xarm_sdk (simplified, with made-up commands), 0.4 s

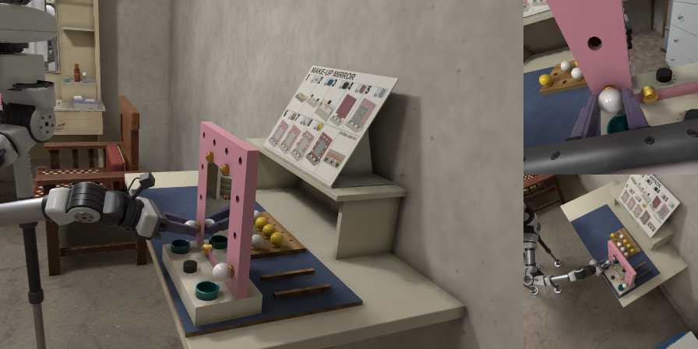R 737 -268 98, 83 43 -34, 46 -89 0, 32. Base. Camera 909 -1170 501, -2 96 -28, 100 4 7
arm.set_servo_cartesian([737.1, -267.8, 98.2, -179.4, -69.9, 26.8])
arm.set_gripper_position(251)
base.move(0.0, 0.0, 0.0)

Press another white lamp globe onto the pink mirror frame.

arm.set_servo_cartesian([736.0, -267.4, 98.0, -179.5, -70.0, 26.8])
arm.set_gripper_position(367)
base.move(0.0, -0.1, 0.0)
